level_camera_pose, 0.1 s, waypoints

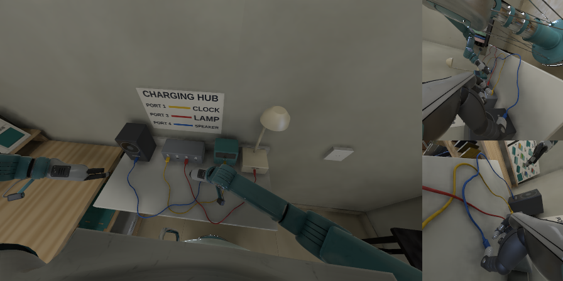R -39 620 294, 10 90 43, -97 0 23, 12, tips 17 28 107, 18 66 108, 6 44 74. L -426 493 247, 10 86 49, -99 4 13, 40, tips 16 -9 115, 15 -84 116, 6 -44 74. Base. Camera 632, 0 77 63, 100 0 0
R490655324510590543403500523012t500500500i500500500m500500500 L393623312510586549401504513040t500500500i500500500m500500500 B500500500

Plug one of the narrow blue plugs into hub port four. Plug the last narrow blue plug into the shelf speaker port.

R490658324513590542404500529011 L393623312509586550401504512039i500500499
